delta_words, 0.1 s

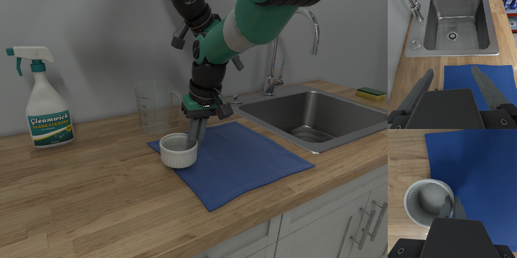R 4 322 599, -14 97 19, 91 5 41, 6. L 97 154 777, 54 76 37, 57 0 -82, 80. Base. Camera 1284, 1 42 91, 100 -1 0

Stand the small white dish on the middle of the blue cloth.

R right 7 away 4 cw 2 close 6 L right 0 B500500500
